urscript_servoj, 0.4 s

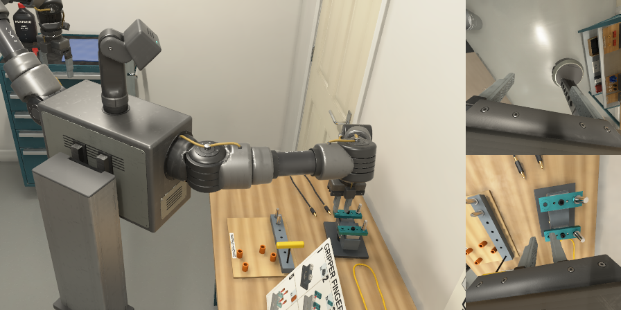R joints 94 57 -111 79 -73 5 78, 523 -522 168, 0 -1 -100, 56 -83 1, 26. L joints 1 137 -7 116 -60 38 124, 345 530 446, 0 0 -100, 0 -100 0, 110. Torso joints 927. Base. Camera -741 -729 1201, 74 37 -57, 48 -87 6
servoj([1.6413, 0.9974, -1.9354, 1.3758, -1.2788, 0.0896, 1.3585]) # right
rq_move(195) # right
servoj([0.0100, 2.3866, -0.1206, 2.0302, -1.0535, 0.6698, 2.1575]) # left
rq_move(0) # left
set_torso([0.927])
set_base([0.000, 0.000, 0.0000])

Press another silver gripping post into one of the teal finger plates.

servoj([1.5686, 0.9180, -1.8779, 1.7130, -1.2658, -0.0433, 1.7616]) # right
servoj([0.0090, 2.3829, -0.1210, 2.0341, -1.0517, 0.6638, 2.1609]) # left
set_torso([0.929])
set_base([0.000, 0.000, -0.0004])
